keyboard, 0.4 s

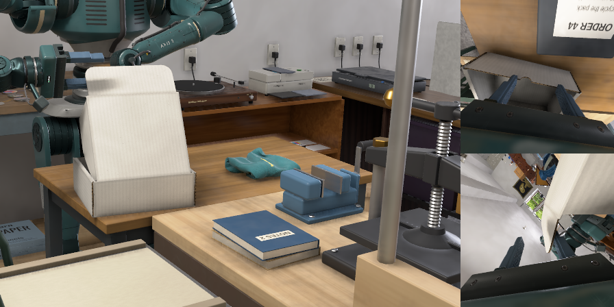R -283 262 1572, 91 -1 41, -20 87 45, 57. L -222 469 1689, 10 97 -22, 92 0 40, 79. Base. Camera 561, 1 27 96, 100 -4 0

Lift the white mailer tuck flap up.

R> d12 r24 s27 k4 e8 l2 z3
